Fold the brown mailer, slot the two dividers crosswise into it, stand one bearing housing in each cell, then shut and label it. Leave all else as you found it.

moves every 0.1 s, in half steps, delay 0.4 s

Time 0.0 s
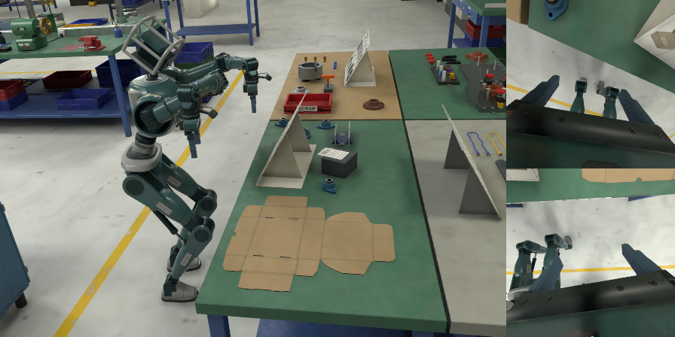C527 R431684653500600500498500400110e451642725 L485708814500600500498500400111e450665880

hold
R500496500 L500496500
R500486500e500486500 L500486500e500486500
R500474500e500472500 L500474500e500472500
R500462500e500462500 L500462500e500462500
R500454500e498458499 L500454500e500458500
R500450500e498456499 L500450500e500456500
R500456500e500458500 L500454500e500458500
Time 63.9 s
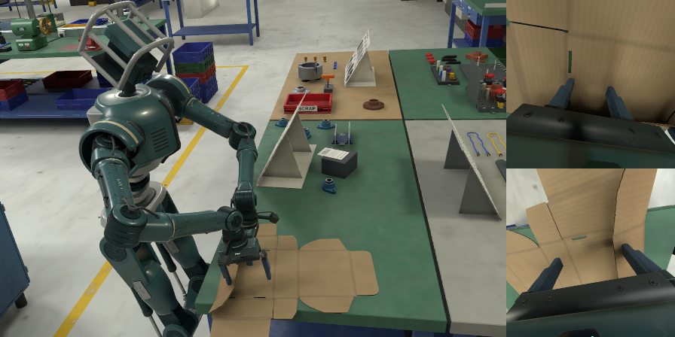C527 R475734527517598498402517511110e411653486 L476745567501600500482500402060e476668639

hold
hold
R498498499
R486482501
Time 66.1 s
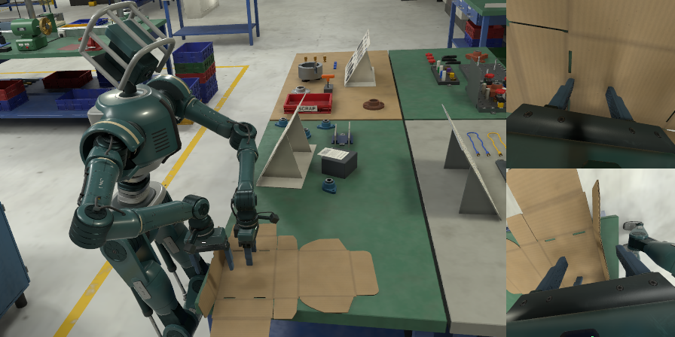C527 R451724530514599498402514512090e392647481 L476745567501600500482500402060e476668639

R475502470501498507460
R469508465501502507460
R465508465501504507464
R465508465502504505460
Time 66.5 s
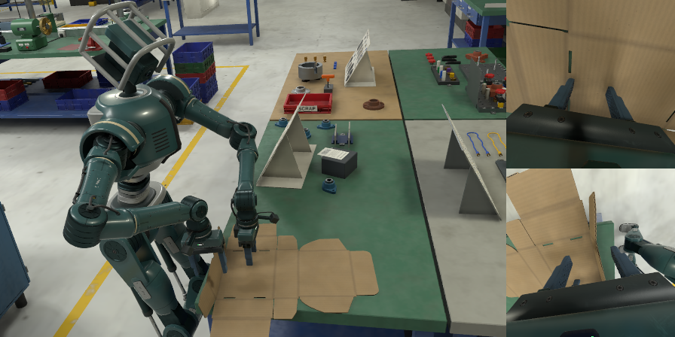C527 R448724527509600499401509511068e389646481 L476745567501600500482500402060e476668639

R467508464502502505500
R470512463501502507500
R481536476
R493562492
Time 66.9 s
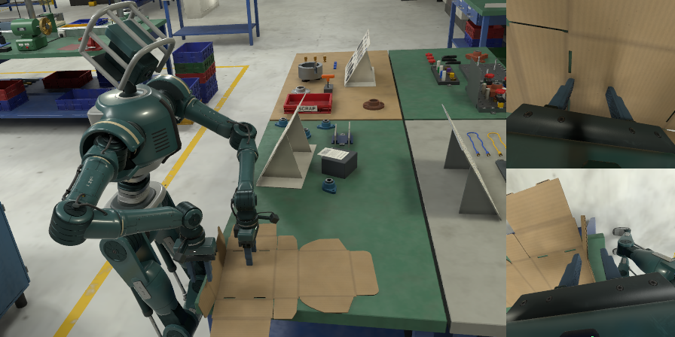C527 R441724520504600499401504511032e381643481 L476745567501600500482500402060e476668639

R500572500
R502568501
R503542499
R503514499
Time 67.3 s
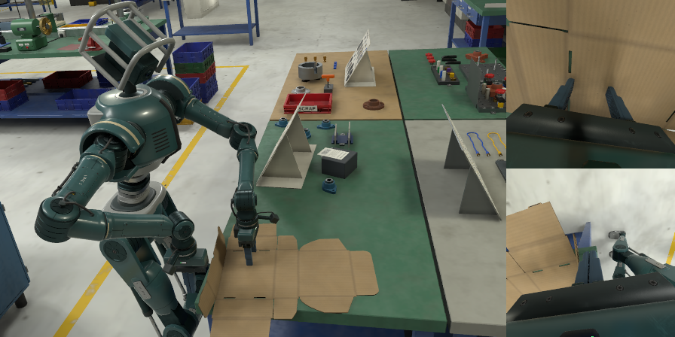C527 R435729513500600500401500513000e375641481 L476745567501600500482500402060e476668639

hold
R500500500
R503500499
R512500495
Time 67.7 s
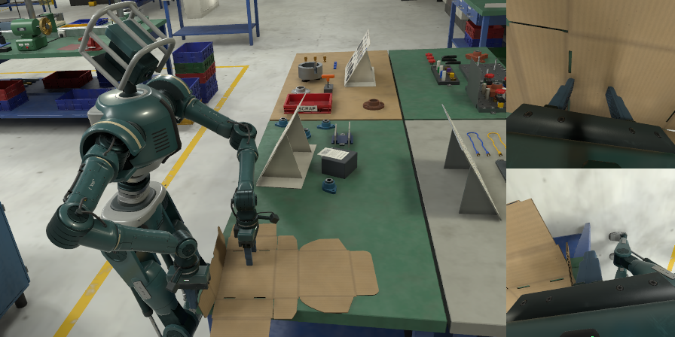C527 R435742513500600500401500513000e381646481 L476745567501600500482500402060e476668639

R523498492500502500500
R528496486500514500500e519498499
R533494482500524500500
R540490481500528500500
R545488484500530500500
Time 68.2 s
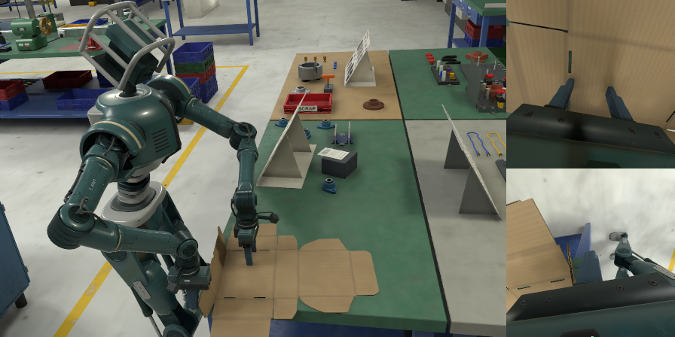C527 R436742512500600500401500513000e381646481 L476745567501600500482500402060e476668639

R552490492500530500500
R555492503500528500500
R554490518500528500500
R550488530500530500500
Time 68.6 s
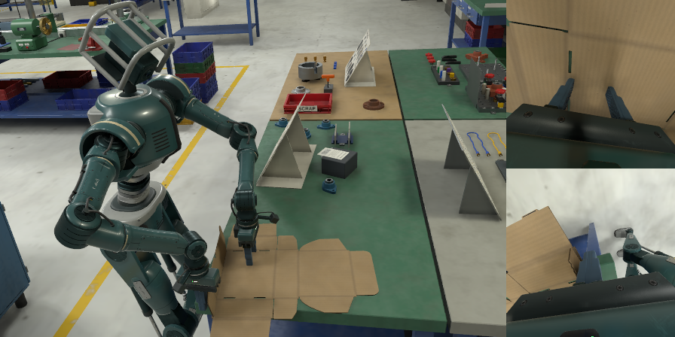C527 R443740509500600500404500528000e386646481 L476745567501600500482500402060e476668639

R539492533500530500500
R527496533500528500500e536502506
R521496537500528500500
R518496542500528500500
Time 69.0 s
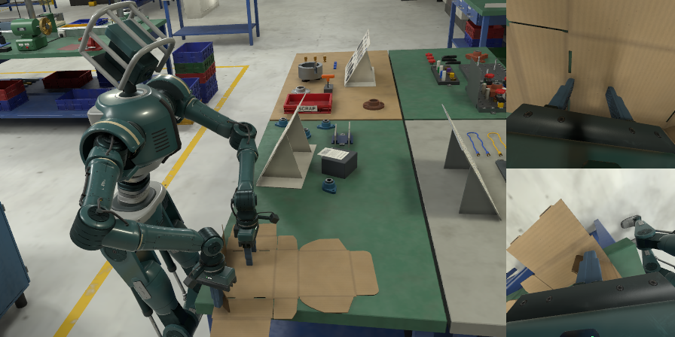C527 R454738510500600500413500549000e394649482 L476745567501600500482500402060e476668639

R509500546500530500500
R500504546500530500500
R493506542500528500500
R490506535500528500500
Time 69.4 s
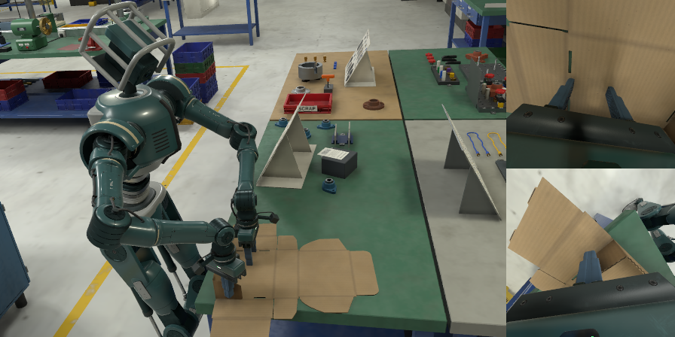C527 R461736518500600500426500567000e402650483 L476745567501600500481500402060e476668639

R488504530500530500500
R490504522500528500500
R495502513502516501500
hold
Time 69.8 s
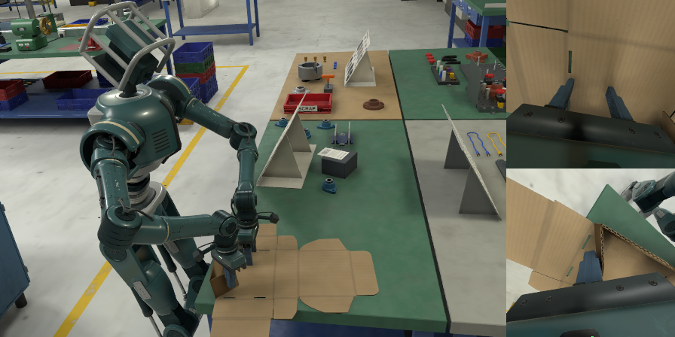C527 R462737527500600500442500582000e407652485 L476745567501600500481500402060e476668639

hold
R505484491
R510468482
R509458471500500500500
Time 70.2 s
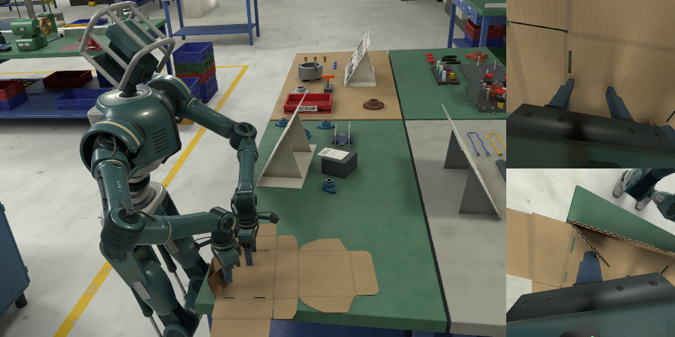C527 R460737532500600500458500591000e408654486 L476745567501600500481500402060e476668639

R510454462
R509452459
R514456458
R533480448
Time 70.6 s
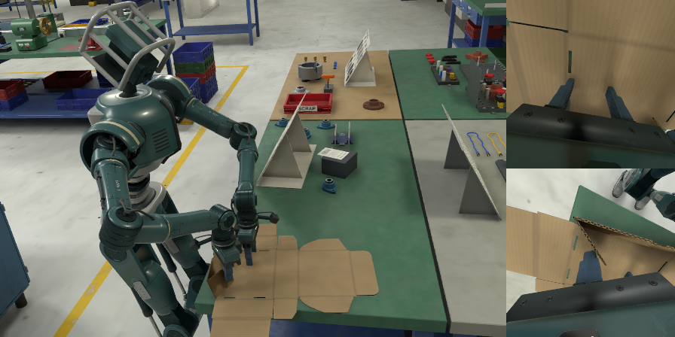C527 R460734531500600500459500591000e407652485 L476745567501600500481500402060e476668639

R555502437
R564512433
R563516434e535500510
R557526442
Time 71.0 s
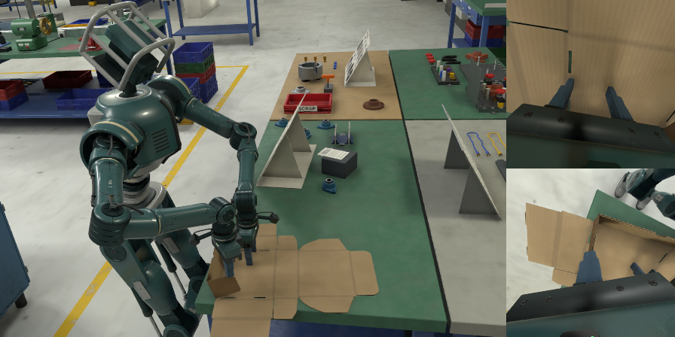C527 R463723522500600500458500591000e402648483 L476745567501600500481500402060e476668639

R552534451
R549540452
R549540452
R548540451
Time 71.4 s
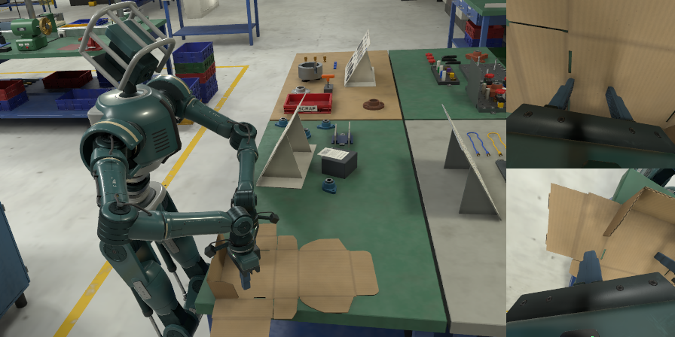C527 R475725508499600501459499591000e408648484 L476745567501600500481500402060e476668639

R544538453
R525526471
hold
hold
